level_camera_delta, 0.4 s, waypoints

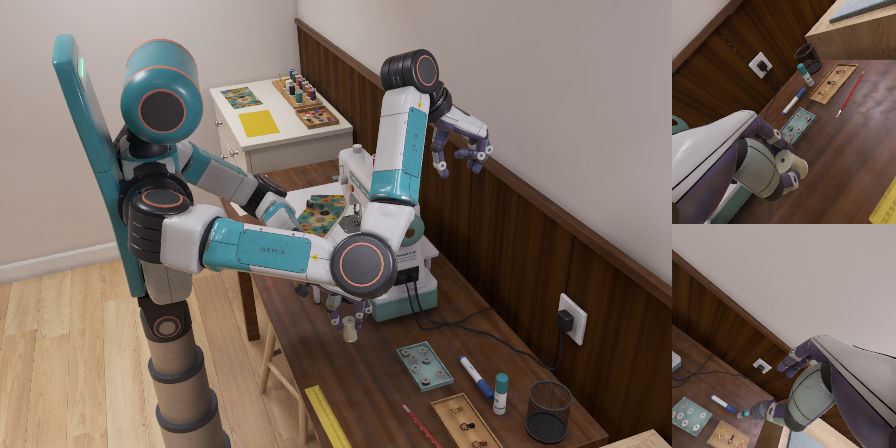R 195 516 1076, 0 100 0, 95 0 32, 44, tips 15 18 122, 23 77 123, 6 77 123, -9 31 78, -19 32 70. L -21 910 1136, -1 100 0, -100 -1 -7, 23, tips 16 -27 122, 24 -64 123, 6 -66 123, -8 -28 64, -17 -31 56. Camera 1057, -3 50 87, 100 6 0

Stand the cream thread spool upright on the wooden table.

R500500500500500500501t500500500i500500500m500500500r500500500l501500501 L496577482500500500485t502484495i499509498m500506498r500500499l500500501
